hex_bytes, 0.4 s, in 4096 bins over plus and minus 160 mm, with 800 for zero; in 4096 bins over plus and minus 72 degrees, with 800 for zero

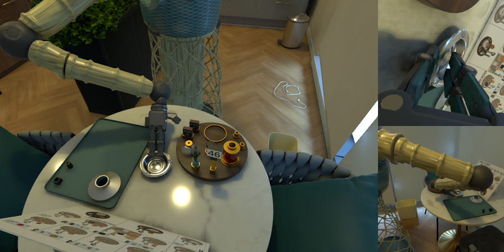R -136 654 494, -4 58 -82, -2 -82 -58, 21. Camera 1431, -2 72 69, 100 3 0

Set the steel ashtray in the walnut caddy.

801800800800800800ED0
